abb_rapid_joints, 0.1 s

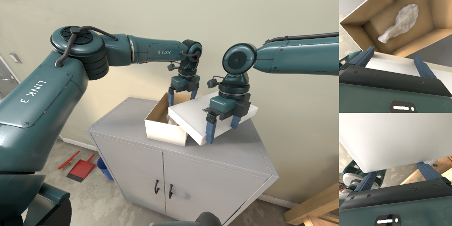R joints 122 21 -107 96 122 -88 21, 415 -62 173, -7 -7 -100, 74 -67 0, 110. L joints 118 13 -116 65 -64 87 -87, 565 98 174, 8 9 -99, 74 -67 0, 110. Torso joints 477. Camera 114 25 423, 79 23 -56, 28 -96 0
T_ROB_R: MoveAbsJ [122.5,20.5,-107.3,95.6,121.8,-88.2,20.6], vmax, fine, tool0;
T_ROB_R: g_MoveTo 110.0;
T_ROB_L: MoveAbsJ [118.1,12.7,-115.6,64.7,-63.9,86.8,-87.0], vmax, fine, tool0;
T_ROB_L: g_MoveTo 109.6;
Set_torso [477.1];

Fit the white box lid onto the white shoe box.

T_ROB_R: MoveAbsJ [120.4,15.2,-106.2,87.9,120.5,-88.4,9.5], vmax, fine, tool0;
T_ROB_L: MoveAbsJ [119.7,18.2,-116.9,69.5,-62.8,86.6,-79.4], vmax, fine, tool0;
T_ROB_L: g_MoveTo 109.5;
